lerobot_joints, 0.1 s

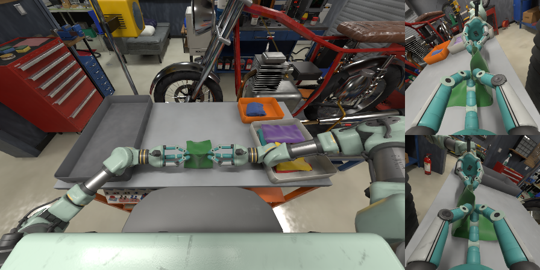R joints 80 46 -131 113 45 32 92, 388 -39 977, 11 97 -21, 98 -14 -12, 0, tips 0 -9 148, 7 6 148, -2 6 146. L joints 11 44 -32 113 124 -53 41, 387 71 976, 15 -97 -21, -98 -18 12, 0, tips 0 9 149, 4 -6 148, -4 -6 148. Torso joints 461. Base. Head 0 52. Camera 100 0 1489, 61 0 -79, 0 -100 0
{"right_j1.pos": 79.5, "right_j2.pos": 46.4, "right_j3.pos": -131.0, "right_j4.pos": 112.8, "right_j5.pos": 45.2, "right_j6.pos": 31.9, "right_j7.pos": 92.5, "right_grip.pos": 0, "right_thumb_x.pos": 0.0, "right_thumb_y.pos": -9.4, "right_thumb_z.pos": 148.4, "right_index_x.pos": 6.6, "right_index_y.pos": 5.7, "right_index_z.pos": 148.4, "right_middle_x.pos": -1.9, "right_middle_y.pos": 5.6, "right_middle_z.pos": 146.5, "left_j1.pos": 11.2, "left_j2.pos": 43.8, "left_j3.pos": -32.1, "left_j4.pos": 113.1, "left_j5.pos": 124.3, "left_j6.pos": -53.1, "left_j7.pos": 41.0, "left_grip.pos": 0, "left_thumb_x.pos": 0.0, "left_thumb_y.pos": 9.0, "left_thumb_z.pos": 148.7, "left_index_x.pos": 4.5, "left_index_y.pos": -6.4, "left_index_z.pos": 147.7, "left_middle_x.pos": -4.2, "left_middle_y.pos": -6.2, "left_middle_z.pos": 148.3, "t1.pos": 460.6, "forward.pos": 0.0, "left.pos": 0.0, "turn_left.pos": 0.0, "pan.pos": 0.0, "tilt.pos": 52.0}

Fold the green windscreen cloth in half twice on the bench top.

{"right_j1.pos": 78.7, "right_j2.pos": 46.5, "right_j3.pos": -129.7, "right_j4.pos": 112.8, "right_j5.pos": 48.4, "right_j6.pos": 30.3, "right_j7.pos": 94.4, "right_grip.pos": 7, "right_thumb_x.pos": 0.0, "right_thumb_y.pos": 9.6, "right_thumb_z.pos": 138.4, "right_index_x.pos": -13.5, "right_index_y.pos": -7.4, "right_index_z.pos": 134.4, "right_middle_x.pos": 12.8, "right_middle_y.pos": -7.7, "right_middle_z.pos": 134.0, "left_j1.pos": 11.9, "left_j2.pos": 44.5, "left_j3.pos": -33.1, "left_j4.pos": 113.8, "left_j5.pos": 121.5, "left_j6.pos": -50.3, "left_j7.pos": 45.7, "left_grip.pos": 8, "left_thumb_x.pos": 0.0, "left_thumb_y.pos": -9.3, "left_thumb_z.pos": 138.7, "left_index_x.pos": -12.5, "left_index_y.pos": 7.4, "left_index_z.pos": 134.4, "left_middle_x.pos": 14.3, "left_middle_y.pos": 8.5, "left_middle_z.pos": 134.6, "t1.pos": 460.9, "forward.pos": 0.0, "left.pos": 0.2, "turn_left.pos": 0.0, "pan.pos": -0.1, "tilt.pos": 52.0}
